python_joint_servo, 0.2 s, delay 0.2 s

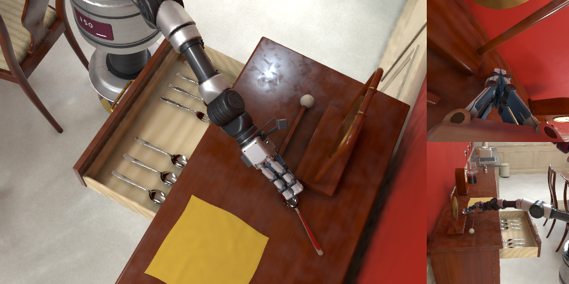R joints -59 77 25 60 14 -111, 457 814 195, 30 90 -32, 71 2 70, 0. Torso joints 28. Camera 906 733 1274, -39 -12 -91, -46 88 8
arm.servo_j([-1.030, 1.345, 0.434, 1.045, 0.245, -1.941])
arm.gripper.move(0.000)
torso.move(0.028)

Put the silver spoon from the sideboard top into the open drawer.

arm.servo_j([-1.030, 1.356, 0.438, 1.101, 0.237, -1.998])
